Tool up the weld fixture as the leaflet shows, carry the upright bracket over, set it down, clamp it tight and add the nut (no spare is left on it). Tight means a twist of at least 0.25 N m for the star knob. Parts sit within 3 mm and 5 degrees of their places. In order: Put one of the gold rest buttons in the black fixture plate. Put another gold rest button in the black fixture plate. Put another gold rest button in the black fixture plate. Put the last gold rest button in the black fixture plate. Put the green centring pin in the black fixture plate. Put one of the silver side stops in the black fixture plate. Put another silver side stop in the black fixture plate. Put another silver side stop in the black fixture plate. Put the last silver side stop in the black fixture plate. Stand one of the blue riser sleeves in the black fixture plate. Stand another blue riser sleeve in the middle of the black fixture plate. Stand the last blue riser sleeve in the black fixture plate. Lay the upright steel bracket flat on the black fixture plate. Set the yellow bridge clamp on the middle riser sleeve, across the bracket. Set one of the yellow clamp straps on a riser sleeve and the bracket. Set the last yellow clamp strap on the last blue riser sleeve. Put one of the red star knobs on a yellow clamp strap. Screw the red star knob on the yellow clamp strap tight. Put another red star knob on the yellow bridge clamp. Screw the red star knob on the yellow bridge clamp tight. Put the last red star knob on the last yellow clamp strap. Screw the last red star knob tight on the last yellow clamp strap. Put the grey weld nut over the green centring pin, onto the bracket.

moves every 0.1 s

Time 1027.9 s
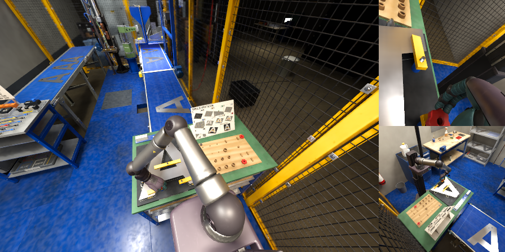C546 R448713322500600501594500466034t515521624i523569626m506570625r490543556l478542551e482600346

R501499499499572501500
R501499500499572501500e562508524
R501499500500572501500e575515524
R501499500500572501500e581517520
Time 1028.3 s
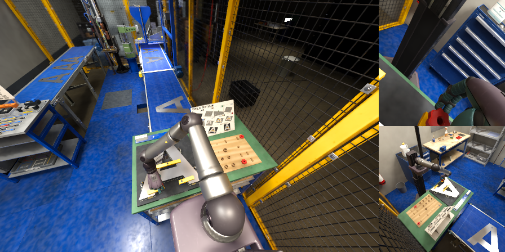C546 R448713321500600501532501405034t515522624i523570626m506570625r490543556l478542551e501603354

R501499500499560501500t502519496i499492498m500492498e573519514
R500499500499539501500t501500500i500499500m500499500
R500499500t501497500i500502500m500501500
Rt501496500i500504500m500503500
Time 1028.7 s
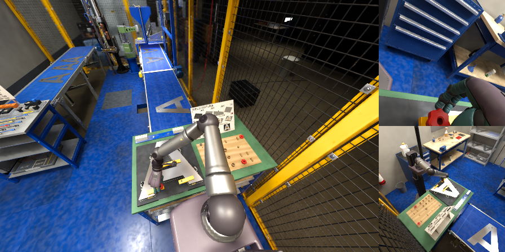C546 R448713321500600500481500402037t514519624i523571626m506572625r490543556l478542551e518607357

Rt501493500i500508500m500508500r500499502l500499501
Rt500495500i500507500m500508500r500497503l501498505
Rt500498500i500503500m500503500r500499505l500499503
Rt500501500m500499500r500499503l501498504
